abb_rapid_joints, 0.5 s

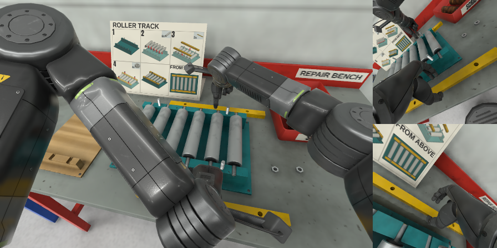R joints 98 -1 -87 47 57 -68 55, 710 25 48, 0 0 -100, 100 -2 0, 45, tips 15 17 124, 24 76 126, 6 76 125, -10 40 66, -21 39 60. L joints 121 11 -108 139 64 -88 130, 333 12 42, 1 0 -100, -100 2 -1, 44, tips 15 -17 124, 23 -77 126, 6 -76 125, -10 -40 66, -22 -39 59. Torso joints 184. Base. Camera 161 18 460, 69 16 -71, 20 -98 -3
T_ROB_R: MoveAbsJ [97.5,-0.8,-86.5,47.0,56.8,-67.7,54.6], vmax, fine, tool0;
T_ROB_R: g_MoveTo 44.6;
T_ROB_R: Set_thumb [15.2,16.6,124.3];
T_ROB_R: Set_index [23.7,76.0,125.5];
T_ROB_R: Set_middle [6.4,76.3,125.4];
T_ROB_R: Set_ring [-9.9,39.9,65.8];
T_ROB_R: Set_little [-21.4,39.2,59.6];
T_ROB_L: MoveAbsJ [121.2,11.1,-108.2,139.4,63.5,-88.1,130.4], vmax, fine, tool0;
T_ROB_L: g_MoveTo 44.4;
T_ROB_L: Set_thumb [15.4,-16.9,124.1];
T_ROB_L: Set_index [23.4,-76.7,125.6];
T_ROB_L: Set_middle [6.4,-76.0,125.4];
T_ROB_L: Set_ring [-9.8,-40.0,66.3];
T_ROB_L: Set_little [-21.5,-39.1,59.3];
Set_torso [183.9];
Set_base [0.0,0.0,0.0];

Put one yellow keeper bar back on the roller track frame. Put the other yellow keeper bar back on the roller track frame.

T_ROB_R: MoveAbsJ [96.0,-2.0,-86.7,44.7,55.9,-66.1,54.2], vmax, fine, tool0;
T_ROB_R: g_MoveTo 44.3;
T_ROB_R: Set_thumb [15.2,16.8,124.3];
T_ROB_R: Set_index [23.7,76.6,125.5];
T_ROB_R: Set_middle [6.4,76.7,125.5];
T_ROB_R: Set_little [-21.0,39.0,59.6];
T_ROB_L: MoveAbsJ [119.8,10.7,-109.9,139.6,61.3,-88.3,131.5], vmax, fine, tool0;
T_ROB_L: g_MoveTo 43.7;
T_ROB_L: Set_thumb [15.4,-17.1,124.1];
T_ROB_L: Set_index [23.4,-76.0,125.6];
T_ROB_L: Set_middle [6.5,-76.4,125.5];
T_ROB_L: Set_ring [-9.8,-40.0,66.4];
T_ROB_L: Set_little [-21.2,-39.8,59.7];
Set_base [0.0,-0.1,0.0];
